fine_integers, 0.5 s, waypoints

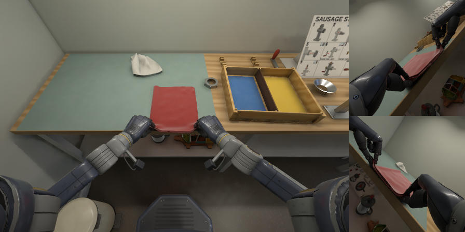R 424 -95 888, 49 30 -82, 71 42 57, 0, tips 15 39 125, 16 52 126, 6 45 63, -10 43 56, -22 42 51. L 424 94 890, 49 -30 -82, -70 43 -57, 0, tips 15 -39 126, 17 -52 126, 6 -45 63, -10 -43 56, -22 -42 51. Base. Head 0 55. Camera 103 0 1430, 57 0 -82, 0 -100 0
42383,-9479,88804,13598,23915,7528,0,1455,3917,12495,1649,5191,12576,633,4488,6295,-1043,4313,5559,-2202,4209,5086,42372,9365,88994,-13457,23918,-7526,0,1510,-3875,12561,1675,-5215,12585,631,-4478,6295,-972,-4260,5565,-2184,-4161,5065,0,0,0,5,9584

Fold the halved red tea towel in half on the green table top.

45118,-9523,92381,16004,23834,6100,0,1967,7387,10736,2394,1864,10701,635,4464,6305,-1063,4347,5540,-2150,4184,5125,45073,9453,92372,-15933,23780,-6045,37,1962,-7549,10764,2411,-1803,10729,633,-4454,6303,-1067,-4226,5590,-2148,-4162,5059,15,7,1,5,9578
